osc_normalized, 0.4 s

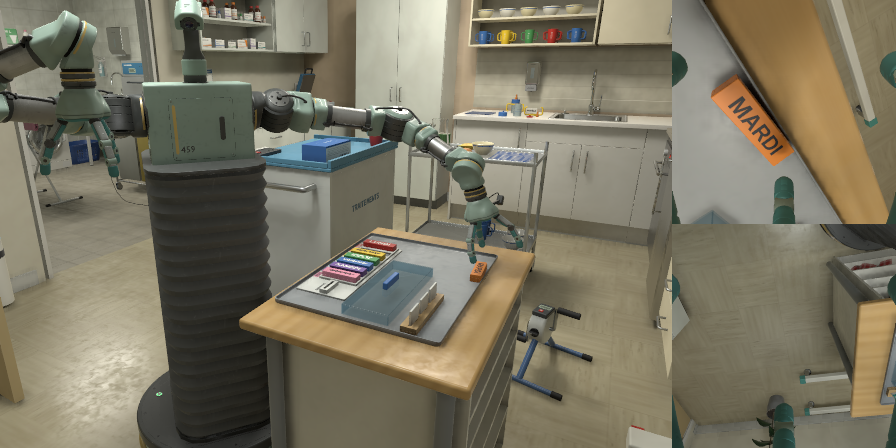R 375 -252 392, 0 0 -100, 0 100 0, 142, tips 0 -82 147, 71 41 147, -71 41 147. L 409 730 83, 25 23 -94, 69 63 34, 138, tips 0 77 147, 67 -39 147, -67 -39 146. Base. Camera 1453 -160 584, -88 35 -31, 37 93 0

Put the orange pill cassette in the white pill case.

[-0.002, -0.002, 0.000, 0.000, 0.000, 0.000, -1.00, 0.000, 0.000, 0.000, 0.000, 0.000, 0.000, 0.000, 0.000, 0.000, 0.001, 0.003, -0.001, 0.000, 0.000, 0.000, -0.94, 0.000, 0.000, 0.000, 0.000, 0.000, 0.000, 0.000, 0.000, 0.000, 0.000, 0.000, 0.000]
